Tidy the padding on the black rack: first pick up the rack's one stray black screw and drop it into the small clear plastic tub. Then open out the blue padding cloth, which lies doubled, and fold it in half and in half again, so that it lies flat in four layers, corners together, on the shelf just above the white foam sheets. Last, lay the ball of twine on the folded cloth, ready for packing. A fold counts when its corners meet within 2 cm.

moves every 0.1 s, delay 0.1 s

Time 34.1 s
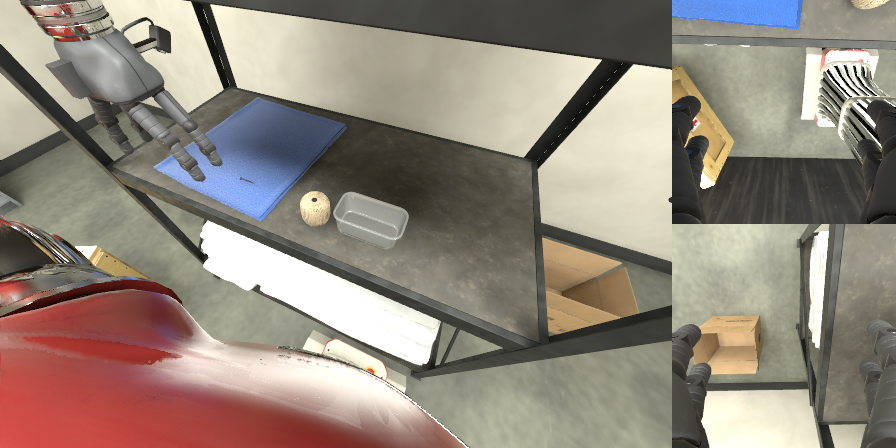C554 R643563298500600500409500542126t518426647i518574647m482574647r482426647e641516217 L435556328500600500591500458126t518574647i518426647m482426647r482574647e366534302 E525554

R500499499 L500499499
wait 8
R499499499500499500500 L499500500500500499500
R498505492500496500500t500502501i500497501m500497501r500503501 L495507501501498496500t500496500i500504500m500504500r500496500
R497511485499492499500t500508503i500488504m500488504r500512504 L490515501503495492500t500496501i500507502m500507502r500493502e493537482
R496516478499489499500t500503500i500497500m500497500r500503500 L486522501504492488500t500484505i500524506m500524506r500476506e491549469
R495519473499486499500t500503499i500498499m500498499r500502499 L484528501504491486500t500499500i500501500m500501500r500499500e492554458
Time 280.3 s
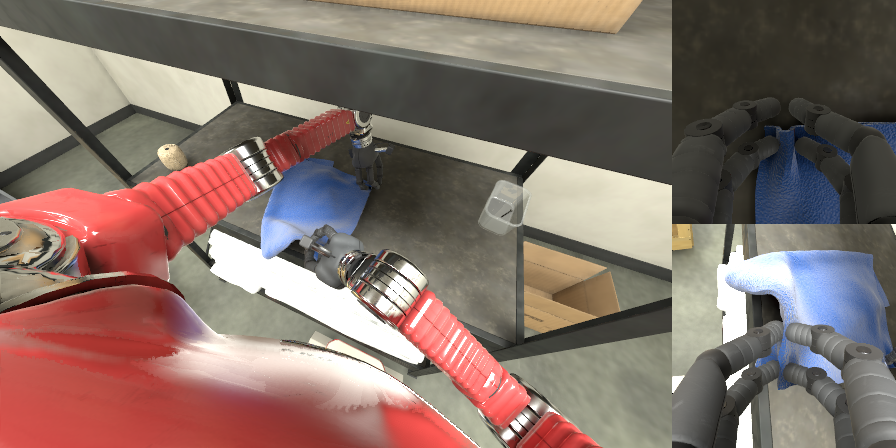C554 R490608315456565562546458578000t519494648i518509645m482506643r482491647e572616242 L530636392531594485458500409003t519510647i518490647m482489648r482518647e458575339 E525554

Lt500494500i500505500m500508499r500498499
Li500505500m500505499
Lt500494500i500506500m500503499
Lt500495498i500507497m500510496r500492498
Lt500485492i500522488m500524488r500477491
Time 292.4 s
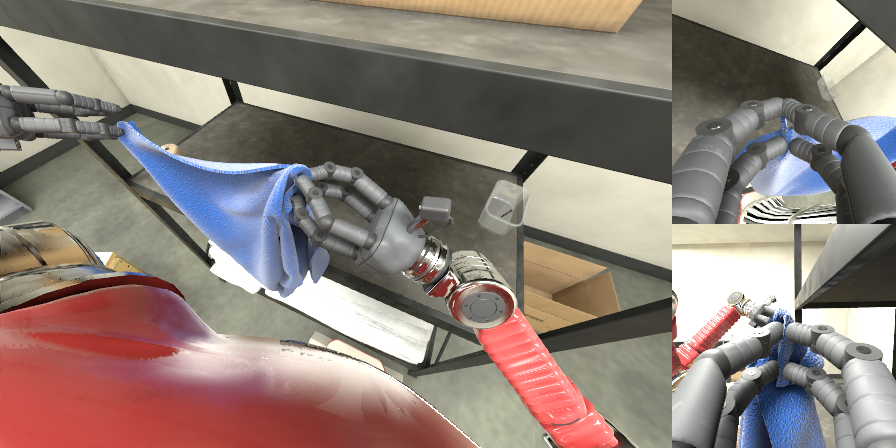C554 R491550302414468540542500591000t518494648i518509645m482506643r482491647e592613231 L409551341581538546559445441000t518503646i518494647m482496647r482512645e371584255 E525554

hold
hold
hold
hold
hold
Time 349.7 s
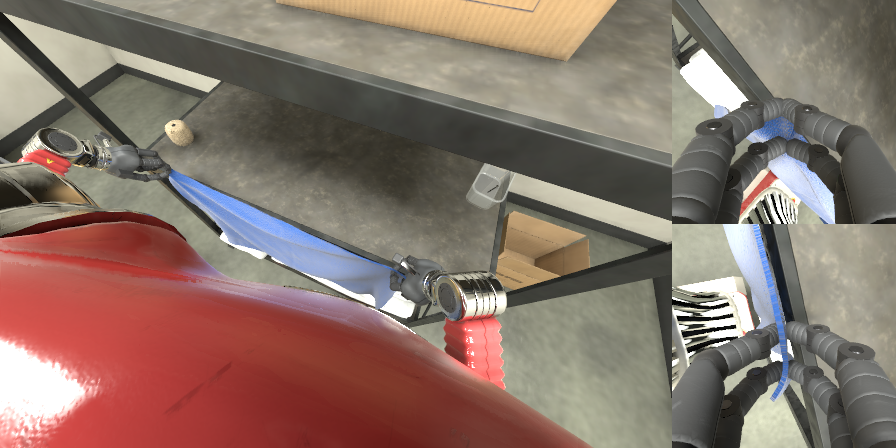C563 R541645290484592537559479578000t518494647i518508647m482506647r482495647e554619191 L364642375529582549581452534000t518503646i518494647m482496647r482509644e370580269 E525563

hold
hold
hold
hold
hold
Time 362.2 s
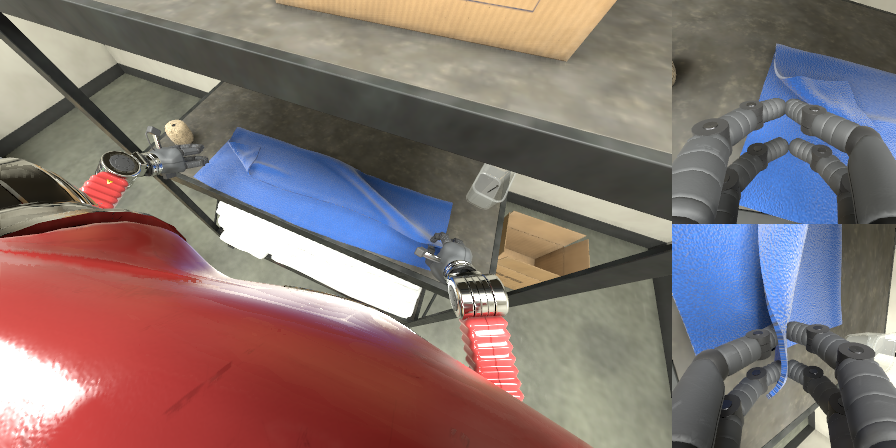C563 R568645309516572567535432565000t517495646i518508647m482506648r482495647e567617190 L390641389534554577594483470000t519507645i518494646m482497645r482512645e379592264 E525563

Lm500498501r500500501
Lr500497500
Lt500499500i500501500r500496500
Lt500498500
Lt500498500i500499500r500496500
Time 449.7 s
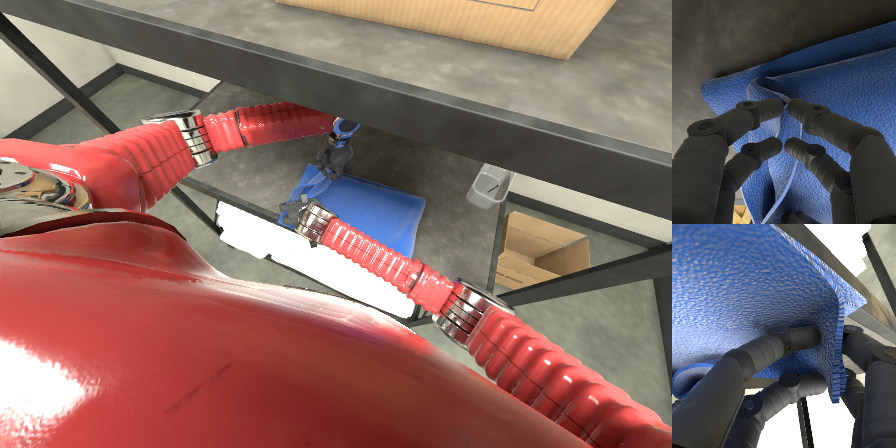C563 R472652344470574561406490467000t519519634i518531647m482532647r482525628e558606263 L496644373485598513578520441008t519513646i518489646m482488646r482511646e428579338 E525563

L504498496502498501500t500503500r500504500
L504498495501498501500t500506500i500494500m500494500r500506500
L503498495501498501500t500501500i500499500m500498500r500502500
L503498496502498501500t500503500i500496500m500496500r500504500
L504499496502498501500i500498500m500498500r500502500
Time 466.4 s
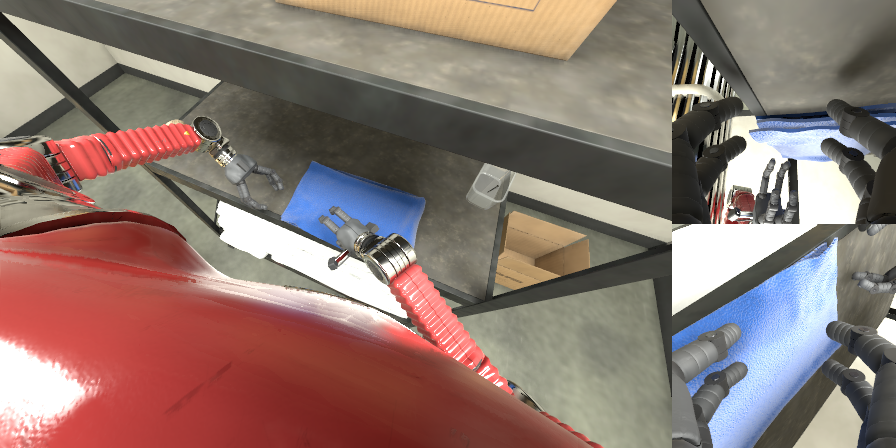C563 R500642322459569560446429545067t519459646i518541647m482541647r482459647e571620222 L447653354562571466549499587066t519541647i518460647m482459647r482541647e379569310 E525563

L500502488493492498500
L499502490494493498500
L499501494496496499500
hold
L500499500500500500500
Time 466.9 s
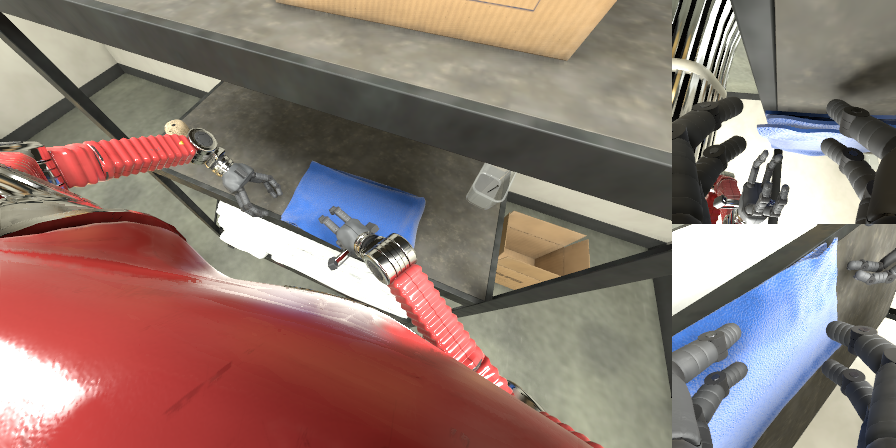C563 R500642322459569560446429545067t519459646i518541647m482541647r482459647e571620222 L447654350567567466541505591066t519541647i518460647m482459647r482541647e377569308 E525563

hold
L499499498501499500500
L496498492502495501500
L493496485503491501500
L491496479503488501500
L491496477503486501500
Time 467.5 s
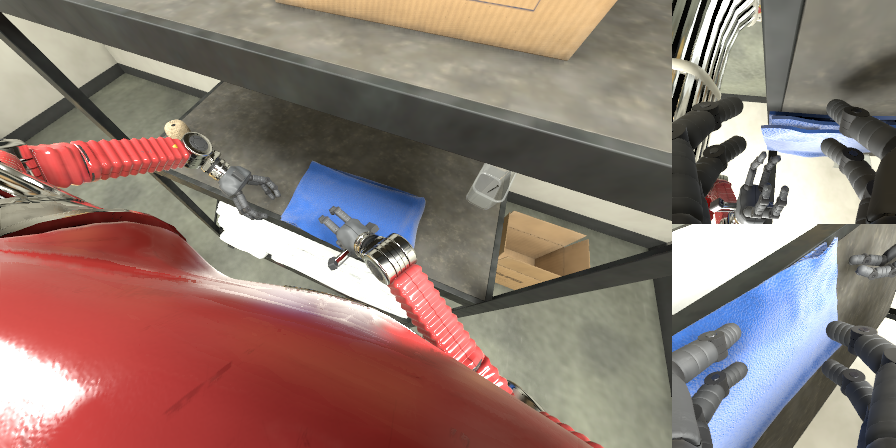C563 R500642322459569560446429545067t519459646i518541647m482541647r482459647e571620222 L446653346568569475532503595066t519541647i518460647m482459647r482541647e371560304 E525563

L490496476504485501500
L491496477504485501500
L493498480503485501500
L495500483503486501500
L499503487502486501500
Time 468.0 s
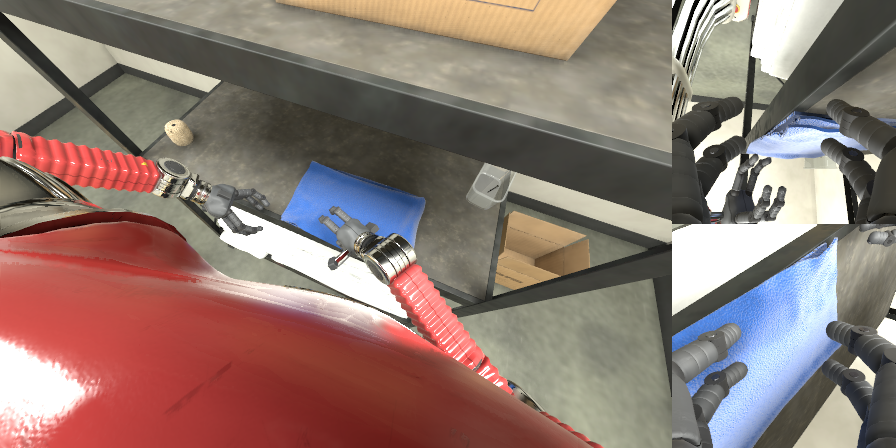C563 R500642322459569560446429545067t519459646i518541647m482541647r482459647e571620222 L441652335570571499505497600066t519541647i518459647m482459647r482541647e366542304 E525563

L503506490501486500500
L505507492500486499500
L506508492500485499500e495513487
L507508492500485499500
L507509491500484499500
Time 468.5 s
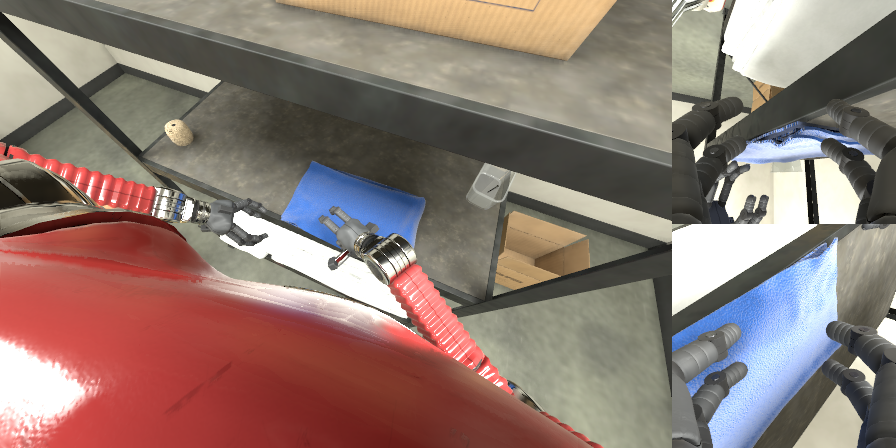C563 R500642322459569560446429545067t519459646i518541647m482541647r482459647e571620222 L443657330568571518479496598066t519541647i518459647m482459647r482541647e364546299 E525563

L506509492500484499500
L505508492500484499500
L506508492500485499500
L507509492500485499500
L507508493501485499500
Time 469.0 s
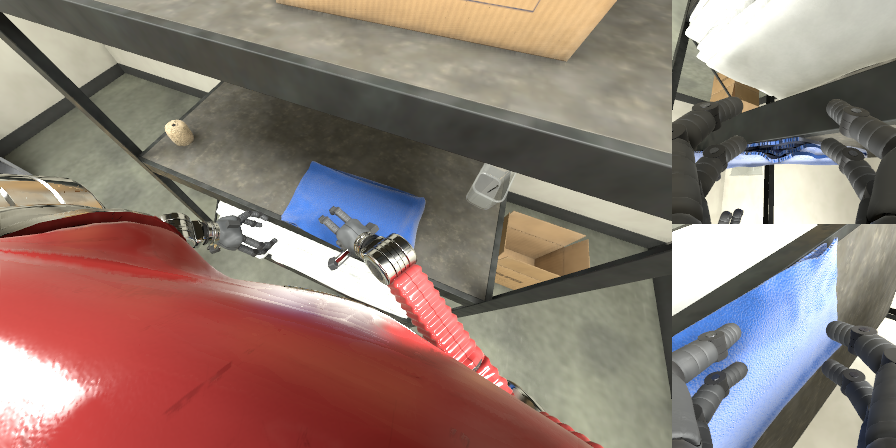C563 R500642322459569560446429545067t519459646i518541647m482541647r482459647e571620222 L446662327562570536452497588066t519541647i518459647m482459647r482541647e363565269 E525563

L505506494501487500500
L503503496500492500500
L502501499
L501500500500499500500
hold
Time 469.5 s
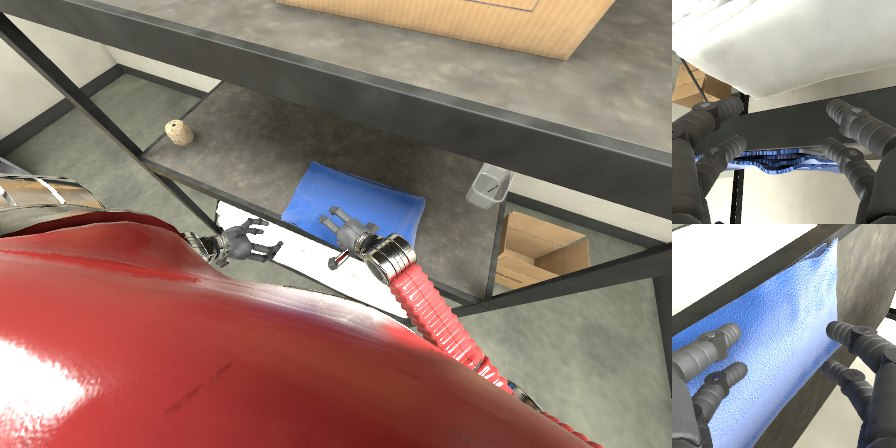C563 R500642322459569560446429545067t519459646i518541647m482541647r482459647e571620222 L448665325556570546439497579066t519541647i518459647m482459647r482541647e367574254 E525563

hold
L497495502500505500500
L494492505500510500500
L492490507499514500500
L491489507499515501500
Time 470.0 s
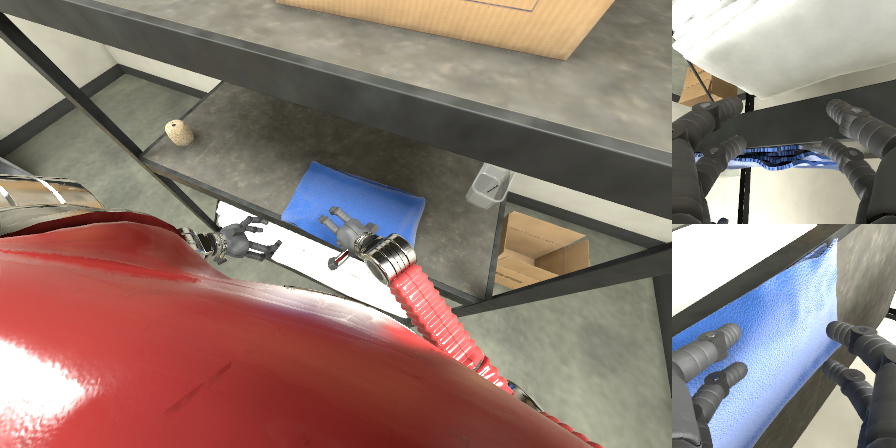C563 R500642322459569560446429545067t519459646i518541647m482541647r482459647e571620222 L447663326560570540446497584066t519541647i518459647m482459647r482541647e362564268 E525563

L491488507500516501500
L491487507500516501500
L492488507499515500500
L491488507499516500500
L491487508500516501500
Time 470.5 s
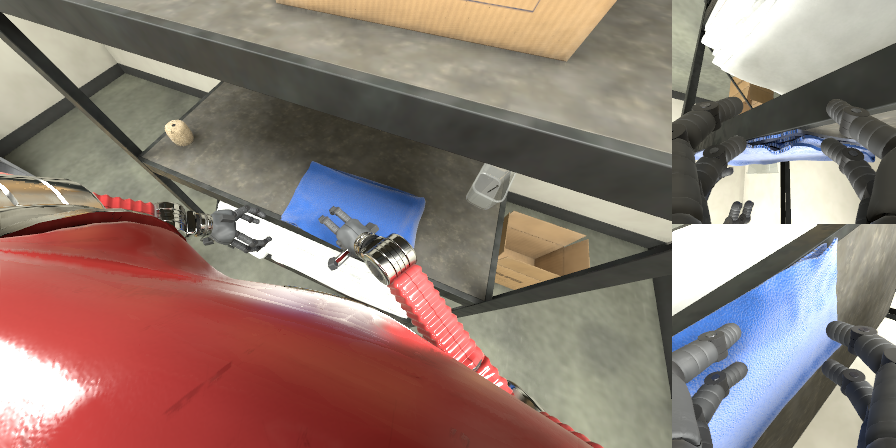C563 R500642322459569560446429545067t519459646i518541647m482541647r482459647e571620222 L442657329568571521473497596066t519541647i518459647m482459647r482541647e365544299 E525563

L491487507500515501500
L495491504499513500500
L499494503499512500500
L501495504499511500500
L503496505499510500500
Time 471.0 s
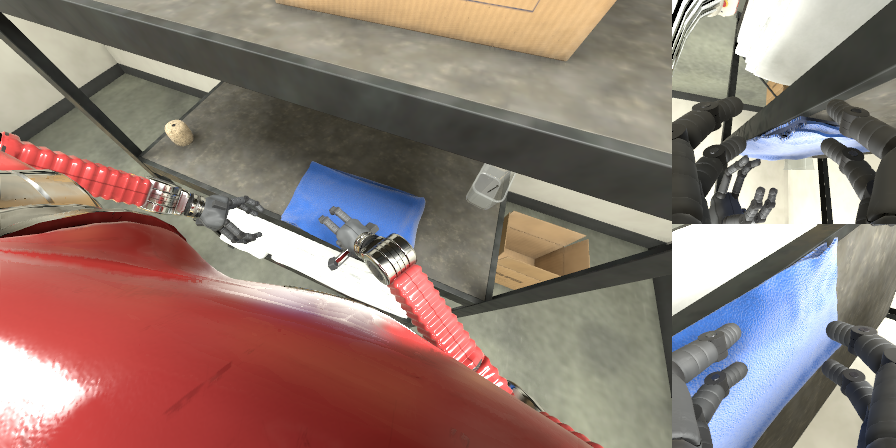C563 R500642322459569560446429545067t519459646i518541647m482541647r482459647e571620222 L440653332570571503498498600066t518541647i518459647m482459647r482541647e366540304 E525563

L503498505499509500500e494520483
L504499505499509500500
L505499505499510500500
L508498507499512499500
L508498507498514499500
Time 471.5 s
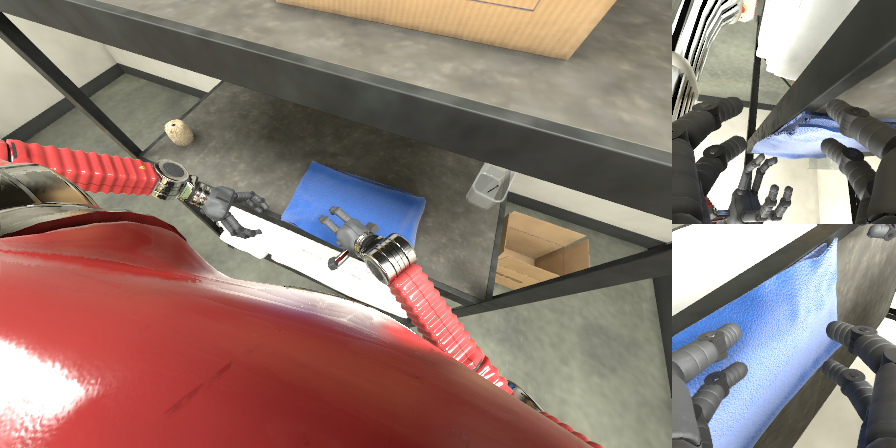C563 R500642322459569560446429545067t519459646i518541647m482541647r482459647e571620222 L442652335570571489516500599066t518541647i518459647m482459647r482541647e366551299 E525563

L508499507498514500500
L509499507499513500500
L510500506499512499500
L510502502500509499500
L511505498501505499500
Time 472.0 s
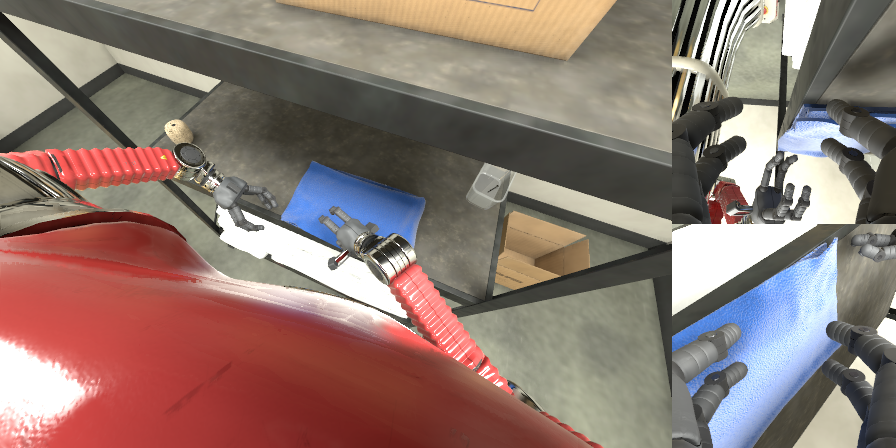C563 R500642322459569560446429545067t519459646i518541647m482541647r482459647e571620222 L447652338566569471539502592066t519541647i518459647m482459647r482541647e370564300 E525563

L511505496502502499500
L509504497
L506503498501501500500
hold
hold
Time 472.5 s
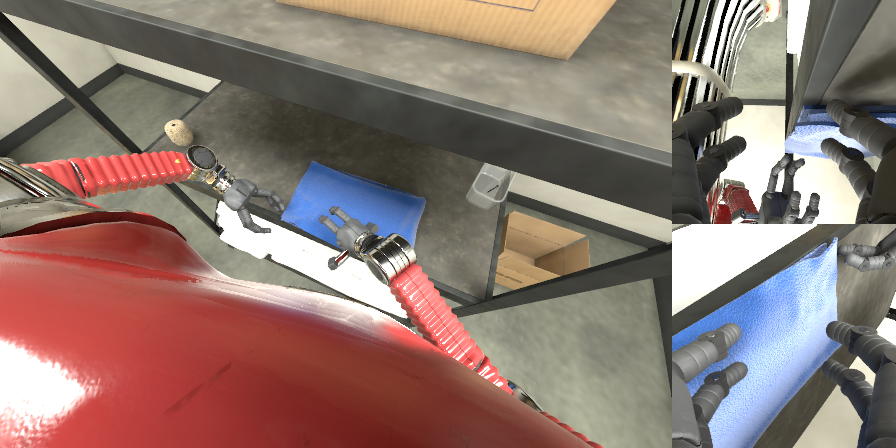C563 R500642322459569560446429545067t519459646i518541647m482541647r482459647e571620222 L451655336565569469542500591066t519541647i518459647m482459647r482541647e372568300 E525563

hold
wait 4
L503500499
L505501498
L507501497
L507500497
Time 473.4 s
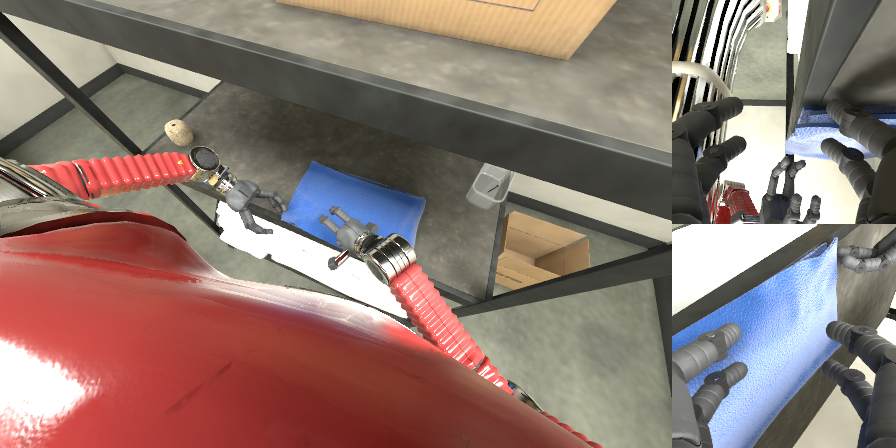C563 R500642322459569560446429545067t519459646i518541647m482541647r482459647e571620222 L453656336565569470543500591066t518541647i518459647m482459647r482541647e372569300 E525563

L506499497
L505498497
L504498497
L504498497
L504498497
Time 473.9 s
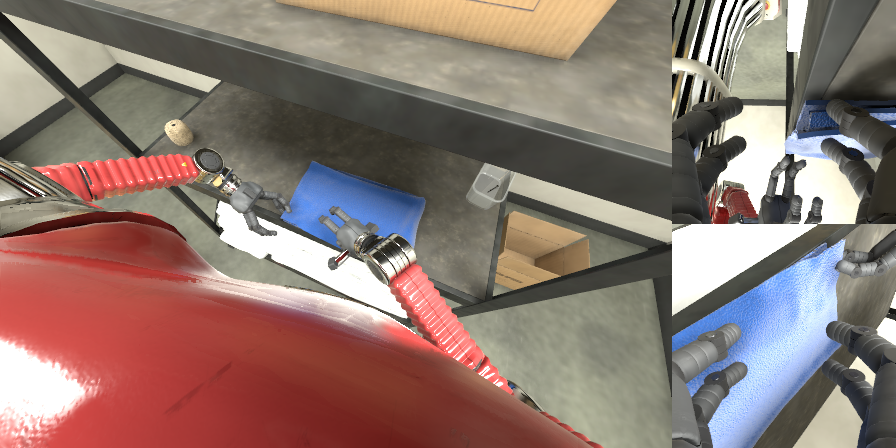C563 R500642322459569560446429545067t519459646i518541647m482541647r482459647e571620222 L456655334565569470542500591066t519541647i518459647m482459647r482541647e373569300 E525563

L503498498
L502498499
L502498499
hold
hold
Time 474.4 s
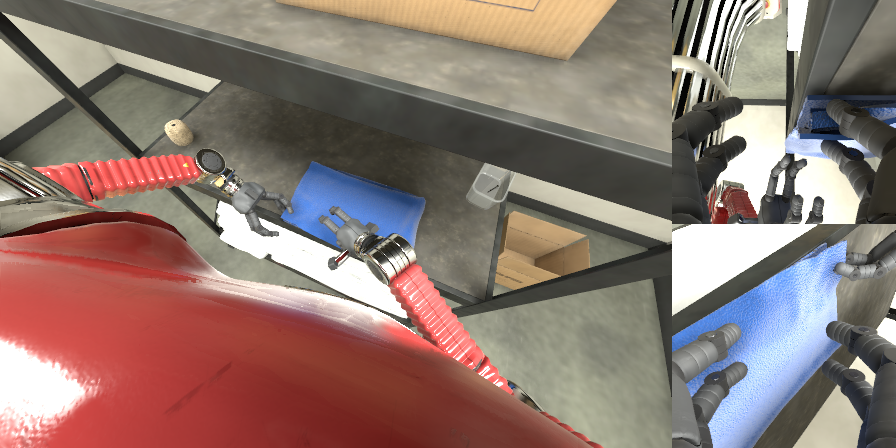C563 R500642322459569560446429545067t519459646i518541647m482541647r482459647e571620222 L457655334565569470542500591066t519541647i518459647m482459647r482541647e373570300 E525563

hold
L498499500
L496499501
L494499503
L492499504
L491499504
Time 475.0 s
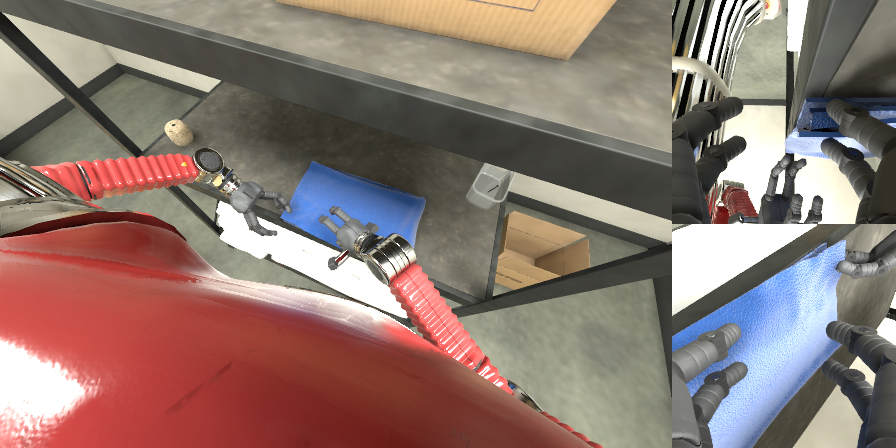C563 R500642322459569560446429545067t519459646i518541647m482541647r482459647e571620222 L455655335565569470542500591066t519541647i518459647m482459647r482541647e372569300 E525563

L490499504
L492498503
L495499502
L497499501
hold
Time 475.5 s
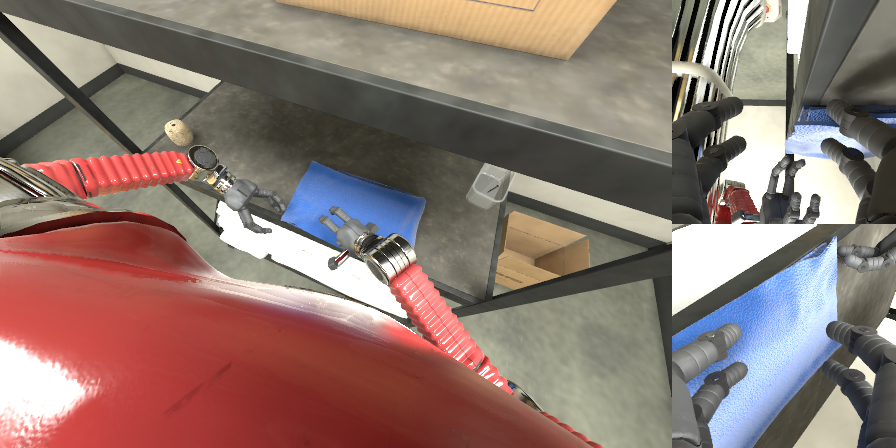C563 R500642322459569560446429545067t519459646i518541647m482541647r482459647e571620222 L451655336565569470542500591066t519541647i518459647m482459647r482541647e372568300 E525563

hold
hold
Re504499502
Re511497507
Re516495511
R500499502e516494514 L501499500
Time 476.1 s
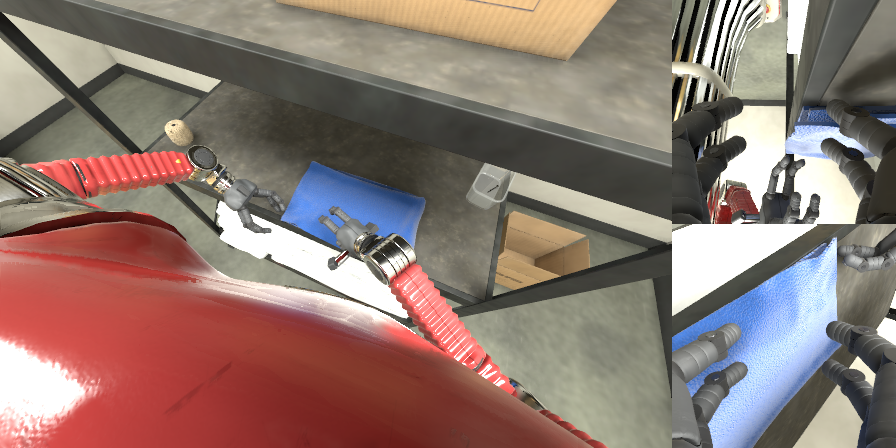C563 R500642322459569560446429545067t519459646i518541647m482541647r482459647e575618225 L451655336565569470542500591066t518541647i518459647m482459647r482541647e372568300 E525563

R494498509499499501500e504496518 L502499499501500502500
R488497517498499501500e492498523 L502500499501499503500
R483496523497499501500 L502500499502499504500
R482496525497500502500 L502500498502500504500
R482495525497500502500 L503500498502500504500
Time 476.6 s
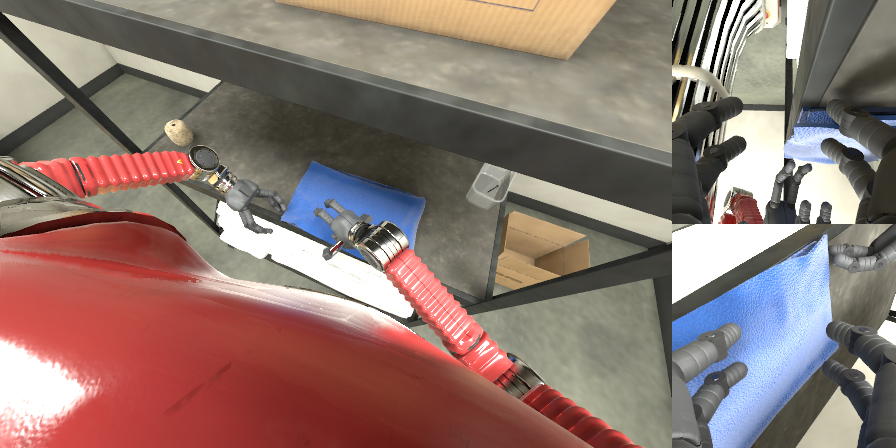C563 R495641330458570558447429547067t519459646i518541647m482541647r482459647e571617237 L452655336562573472542500591066t519541647i518459647m482459647r482541647e372566301 E525563

R483496524497499501500 L503500498502500504500
R483496525496499501500 L503500498502500504500
R483496526496500502500 L502500498501500504500
R483496525497500502500 L502500498501500504500
R483495524497499502500 L502499499502500504500
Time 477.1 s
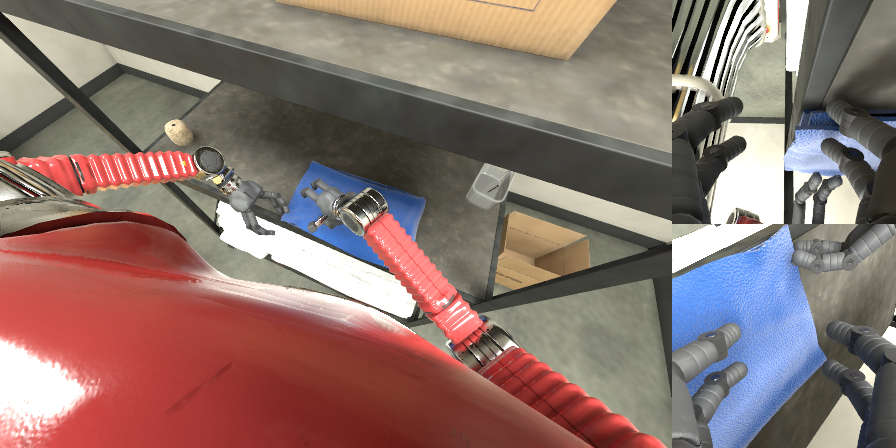C563 R485640344455572553449431551067t519459646i518541647m482541647r482459647e561613251 L454656335557578474542500591066t518541647i518459647m482459647r482541647e372565301 E525563

R484496521 L503499498502500503500
R487497518498500501500e492488521 L504500498502500503500
R493498509e499492514 L504499497501500503500
Re501496506 L505498497
L504497498500500501500
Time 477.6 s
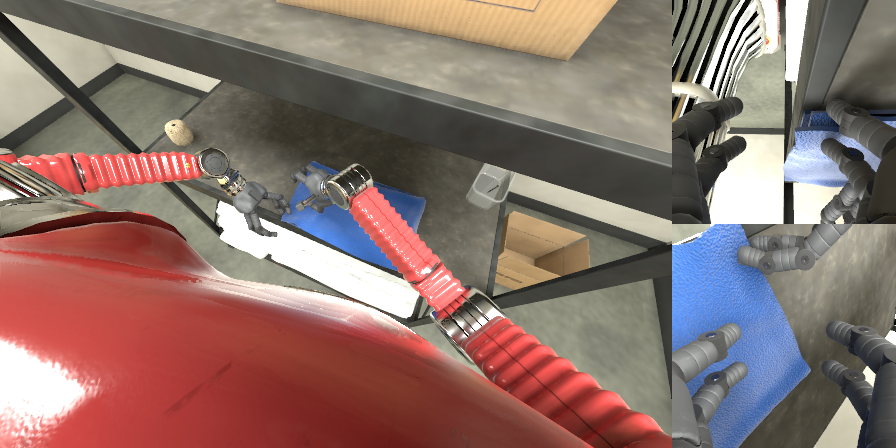C563 R479639352453573550450432553067t519459646i518541647m482541647r482459647e557608260 L455656334552582476542500591066t518541647i518459647m482459647r482541647e372565302 E525563

L504497497501500501500
L503497497501500502500
L504497498
L504497498500500501500
L503498498
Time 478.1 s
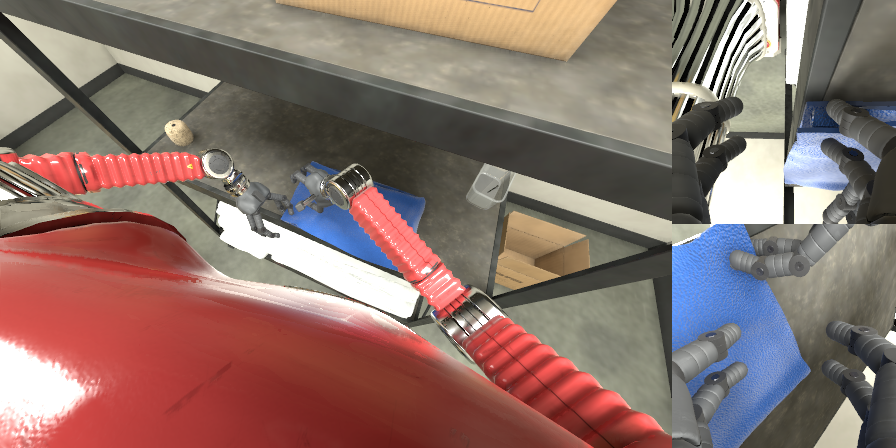C563 R479639352453573550450432553067t519459646i518541647m482541647r482459647e557608260 L457656334550583477542500591066t518541647i518459647m482459647r482541647e372565303 E525563

L502498499501500501500
L501498499
L500498499500500500500
hold
hold
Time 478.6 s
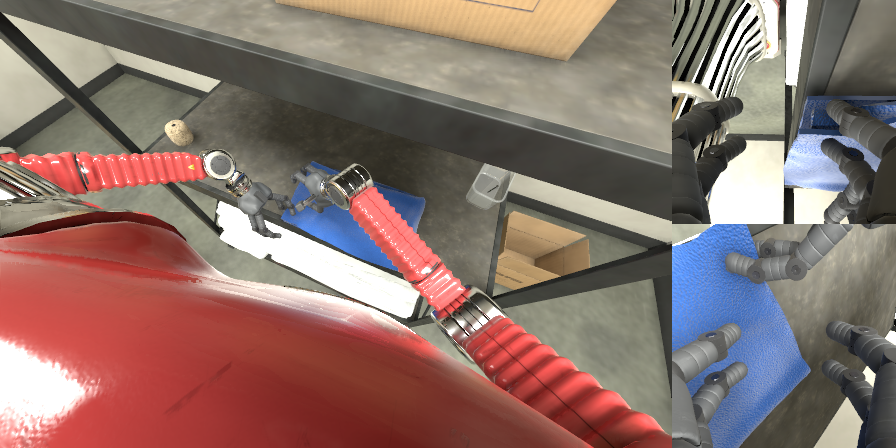C563 R479639352453573550450432553067t519459646i518541647m482541647r482459647e558608260 L458655333549584477542500591066t518541647i518459647m482459647r482541647e372565303 E525563

hold
R509500496500502500500 L500499500
R517502493501504500500
R521503491501505501500 L500499500501500501500
R520503491501505501500 L501498499501500502500
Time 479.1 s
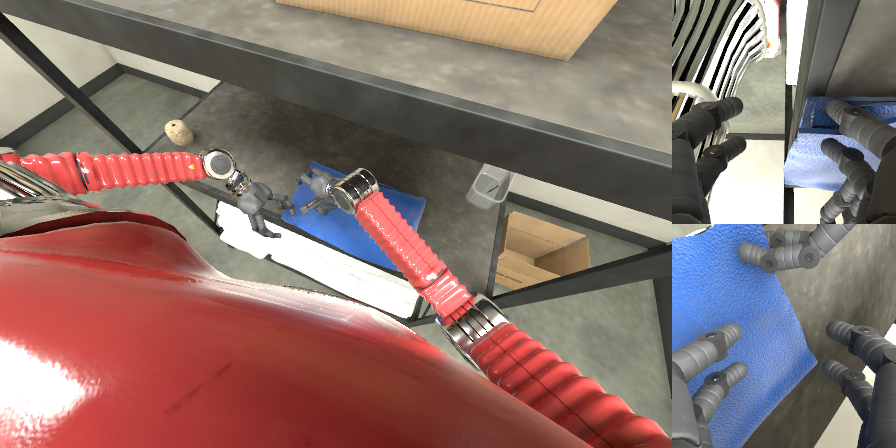C563 R485640350455572553453431555067t519459646i518541647m482541647r482459647e561610255 L458655333549584478542500591066t518541647i518459647m482459647r482541647e372565303 E525563

R519503491500504500500 L501498499501500503500
R517503492500504500500 L500499499501500503500
R510500496 L501499499502500503500
L501499499502500503500
L500498500501500503500
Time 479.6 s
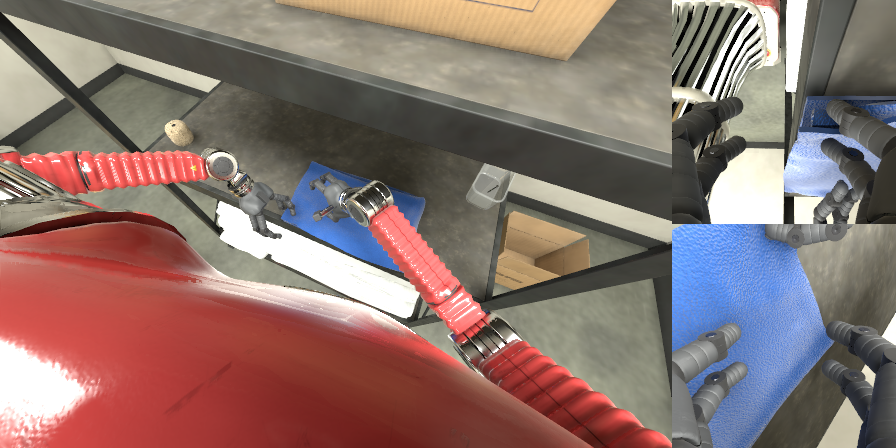C563 R492642347458572555456431557067t519459646i518541647m482541647r482459647e565613250 L458655333544587480542500591066t518541647i518459647m482459647r482541647e373565304 E525563

L500498499501500502500
L501499499501500502500
R500499499 L501499499501500503500
L501498500502500503500
L500498500502500503500
